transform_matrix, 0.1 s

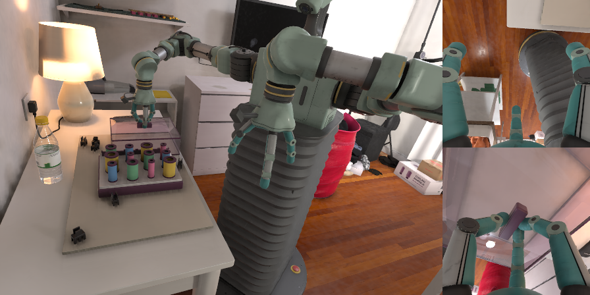R 255 -519 107, 0 0 -100, -55 -84 0, 11, tips 0 -20 146, 6 8 142, -7 8 142. L 443 93 268, 0 0 -100, 0 -100 0, 142, tips 0 82 147, 71 -41 147, -71 -41 147. Base. Camera 950 280 553, -77 -46 -45, -56 81 14
right matrix: 0.836 -0.549 0.000 0.255 -0.549 -0.836 0.002 -0.519 -0.001 -0.002 -1.000 0.107; gripper: 0.011; thumb: 0.000 -0.020 0.146; index: 0.006 0.008 0.142; middle: -0.007 0.008 0.142
left matrix: 1.000 0.000 -0.002 0.443 0.000 -1.000 0.002 0.093 -0.002 -0.002 -1.000 0.268; gripper: 0.142; thumb: 0.000 0.082 0.147; index: 0.071 -0.041 0.147; middle: -0.071 -0.041 0.147
base: 0.000 0.000 0.000

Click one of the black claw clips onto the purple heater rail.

right matrix: 0.836 -0.548 0.000 0.254 -0.548 -0.836 0.003 -0.518 -0.002 -0.003 -1.000 0.106; gripper: 0.000; thumb: 0.000 -0.001 0.136; index: -0.007 -0.003 0.131; middle: 0.007 -0.003 0.131
left matrix: 1.000 0.000 -0.001 0.443 0.000 -1.000 0.001 0.093 -0.001 -0.001 -1.000 0.268
